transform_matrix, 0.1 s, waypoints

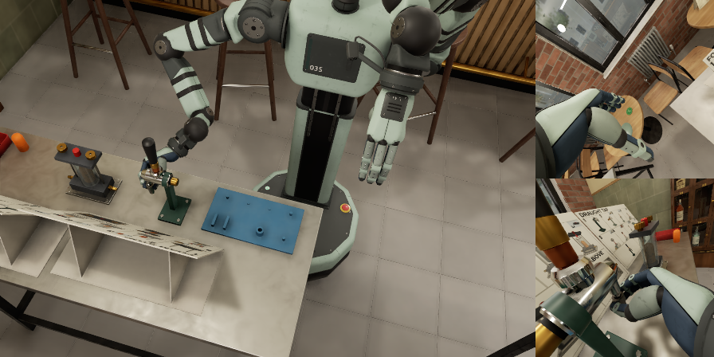R 460 -408 96, 90 12 -43, 10 -99 -7, 13, tips 13 26 104, 20 52 105, 5 52 105, -9 36 46. L 551 112 552, 0 0 -100, -100 0 0, 81, tips 13 10 103, 18 -89 104, 3 -89 105, -11 -90 102. Base. Camera 1042 43 1126, -56 -12 -82, -27 96 4
right matrix: 0.434 0.097 0.895 0.460 -0.021 -0.993 0.118 -0.408 0.900 -0.070 -0.429 0.096; gripper: 0.013; thumb: 0.013 0.026 0.104; index: 0.020 0.052 0.105; middle: 0.005 0.052 0.105; ring: -0.009 0.036 0.046
left matrix: 0.000 -1.000 -0.002 0.551 -1.000 0.000 0.002 0.112 -0.002 0.002 -1.000 0.552; gripper: 0.081; thumb: 0.013 0.010 0.103; index: 0.018 -0.089 0.104; middle: 0.003 -0.089 0.105; ring: -0.011 -0.090 0.102
base: 0.000 0.000 0.000

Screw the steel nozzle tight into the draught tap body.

right matrix: 0.433 0.097 0.896 0.461 -0.020 -0.993 0.117 -0.408 0.901 -0.069 -0.428 0.100; gripper: 0.000; thumb: 0.015 0.043 0.099; index: 0.018 0.043 0.102; middle: 0.005 0.044 0.102; ring: -0.008 0.035 0.047
left matrix: 0.000 -1.000 -0.001 0.551 -1.000 0.000 0.001 0.113 -0.001 0.001 -1.000 0.552
base: 0.001 0.000 0.000
